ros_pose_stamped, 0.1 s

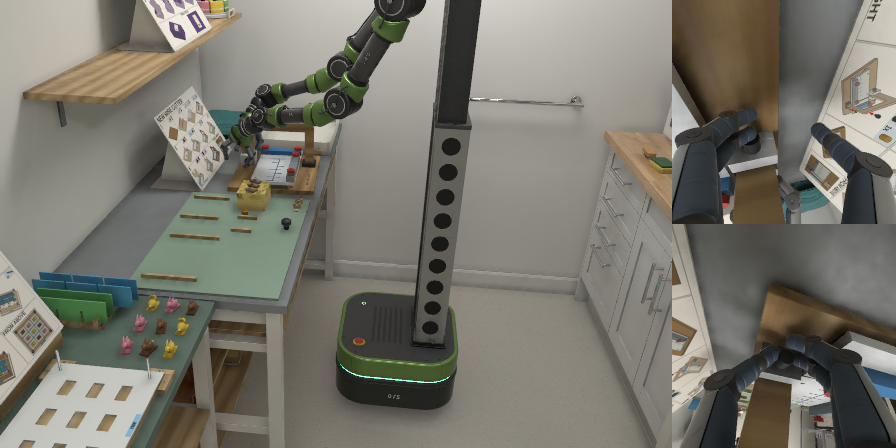R 638 -172 48, -9 47 -88, -88 -44 -15, 9, tips 0 -13 145, 12 11 146, -12 15 147. L 662 -52 56, 26 -27 -93, 96 1 26, 60, tips 0 39 145, 12 -37 147, -12 -38 147. Base. Camera 68 2134 949, 8 -88 -46, -99 -11 3
right_pose: {position: {x: 0.6383, y: -0.1719, z: 0.0479}, orientation: {x: -0.834, y: 0.494, z: 0.161, w: 0.185}}
right_gripper: {position: 0.0090}
right_thumb: {thumb_x: 0.0000, thumb_y: -0.0131, thumb_z: 0.1451}
right_index: {index_x: 0.0115, index_y: 0.0111, index_z: 0.1457}
right_middle: {middle_x: -0.0115, middle_y: 0.0149, middle_z: 0.1467}
left_pose: {position: {x: 0.6624, y: -0.0524, z: 0.0562}, orientation: {x: 0.705, y: 0.684, z: -0.001, w: 0.188}}
left_gripper: {position: 0.0595}
left_thumb: {thumb_x: 0.0000, thumb_y: 0.0389, thumb_z: 0.1453}
left_index: {index_x: 0.0115, index_y: -0.0374, index_z: 0.1466}
left_middle: {middle_x: -0.0115, middle_y: -0.0382, middle_z: 0.1466}
base: {forward: 0.0000, left: 0.0000, turn_left: 0.000}

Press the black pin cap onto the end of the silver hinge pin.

right_pose: {position: {x: 0.6381, y: -0.1705, z: 0.0475}, orientation: {x: -0.834, y: 0.494, z: 0.160, w: 0.185}}
right_gripper: {position: 0.0000}
right_thumb: {thumb_x: 0.0000, thumb_y: -0.0100, thumb_z: 0.1442}
right_index: {index_x: 0.0115, index_y: 0.0104, index_z: 0.1456}
right_middle: {middle_x: -0.0115, middle_y: 0.0089, middle_z: 0.1447}
left_pose: {position: {x: 0.6628, y: -0.0536, z: 0.0570}, orientation: {x: 0.703, y: 0.685, z: -0.002, w: 0.190}}
left_gripper: {position: 0.0602}
left_thumb: {thumb_x: 0.0000, thumb_y: 0.0391, thumb_z: 0.1453}
left_index: {index_x: 0.0115, index_y: -0.0378, index_z: 0.1467}
left_middle: {middle_x: -0.0115, middle_y: -0.0380, middle_z: 0.1469}
base: {forward: 0.0000, left: 0.0001, turn_left: 0.000}
